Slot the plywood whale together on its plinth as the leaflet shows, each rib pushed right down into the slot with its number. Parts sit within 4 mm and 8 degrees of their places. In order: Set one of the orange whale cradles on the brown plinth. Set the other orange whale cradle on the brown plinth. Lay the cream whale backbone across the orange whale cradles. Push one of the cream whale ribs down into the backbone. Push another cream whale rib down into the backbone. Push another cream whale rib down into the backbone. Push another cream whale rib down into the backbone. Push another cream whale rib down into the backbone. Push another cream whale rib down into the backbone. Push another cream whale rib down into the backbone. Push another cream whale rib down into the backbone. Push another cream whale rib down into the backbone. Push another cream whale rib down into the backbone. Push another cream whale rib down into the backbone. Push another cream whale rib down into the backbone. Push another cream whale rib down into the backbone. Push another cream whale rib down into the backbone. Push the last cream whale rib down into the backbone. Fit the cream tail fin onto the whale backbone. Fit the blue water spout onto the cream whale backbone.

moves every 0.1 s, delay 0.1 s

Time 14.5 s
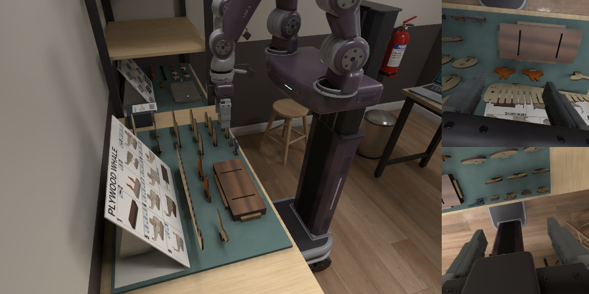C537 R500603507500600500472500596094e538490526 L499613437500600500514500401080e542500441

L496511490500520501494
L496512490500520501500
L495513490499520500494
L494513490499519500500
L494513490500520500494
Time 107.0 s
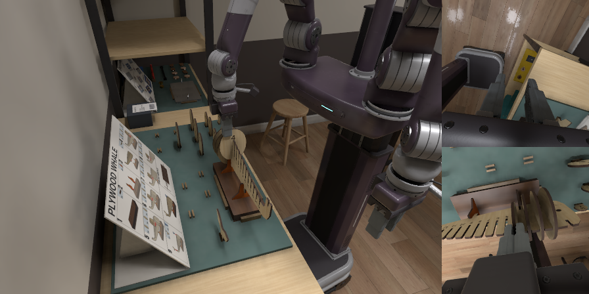C537 R503626433506600501472500596005e529510460 L583623340499600501410500456032e594504369

R500520501
R501518502
R501510501
hold
R501501502
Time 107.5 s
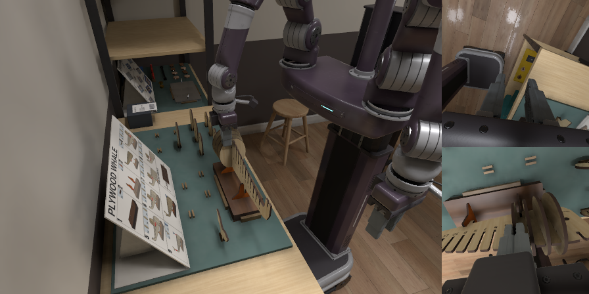C537 R503634433505600501472500596005e525516456 L583623340499600501410499456032e594504369

hold
R501501502500500500515
R501501502500500500507
R500500501
hold
R501497501
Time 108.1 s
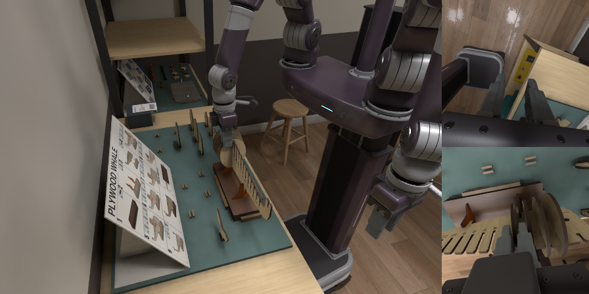C537 R503634433505600501472500596012e525517456 L582623340499600501410500456032e594504369

R501492501
R501486501
R500479502
R500475503500501500504
R499478504500505500500
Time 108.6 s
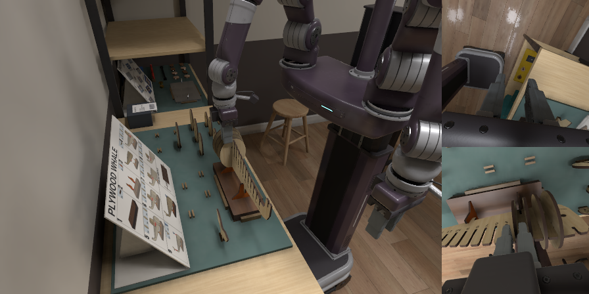C537 R503629433505600501472500596012e527513458 L583623340499600501410500456032e594504369

R496484506500510500500
R490493513501514500500
R484500520501517500500
R480505525501519501500
R478507527500519501505
